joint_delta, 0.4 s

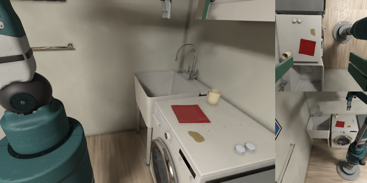R joints 77 -3 98 0 90 -77, 173 -594 1425, 0 0 -100, 0 100 0, 164. Torso joints 266. Camera -434 -251 1431, 86 -20 -46, -22 -98 1

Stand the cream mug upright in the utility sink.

R501504509504497504495
